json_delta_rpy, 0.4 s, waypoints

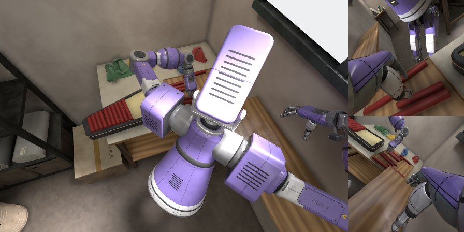R 331 -270 373, 0 0 -100, 47 88 0, 96, tips 15 -12 123, 21 106 124, 4 106 125, -13 107 122. L 376 271 126, 1 2 -100, 58 82 2, 18, tips 15 -24 124, 15 -70 126, 6 -44 74, -10 -40 66. Base. Camera -229 -63 1006, 41 30 -86, 60 -80 0

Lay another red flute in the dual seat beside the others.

{"right": {"position": {"x": 0.0, "y": 0.0, "z": -1.0}, "rotation": {"roll": 0.0, "pitch": 0.1, "yaw": 0.0}}, "left": {"position": {"x": 9.2, "y": -13.2, "z": -37.1}, "rotation": {"roll": -0.6, "pitch": 0.4, "yaw": -3.5}, "grip": 0.19, "thumb": {"thumb_x": 0.3, "thumb_y": -0.4, "thumb_z": 0.1}, "index": {"index_x": -0.1, "index_y": 0.7, "index_z": -0.1}, "middle": {"middle_x": 0.0, "middle_y": -0.1, "middle_z": 0.2}, "ring": {"ring_x": 0.0, "ring_y": 0.0, "ring_z": 0.1}}, "base": {"forward": -0.3, "left": 0.0, "turn_left": 0.0}}
